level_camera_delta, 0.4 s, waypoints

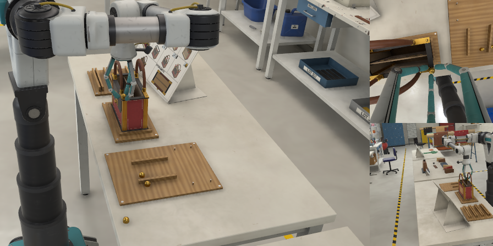R -155 751 1364, 0 100 0, -35 0 -94, 22, tips 0 -16 199, 16 8 199, -16 8 200. Base. Camera 909, 4 53 85, 100 -8 0

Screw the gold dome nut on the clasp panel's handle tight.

R501500500500472500481t500500500i493497500m502499500 B500500500
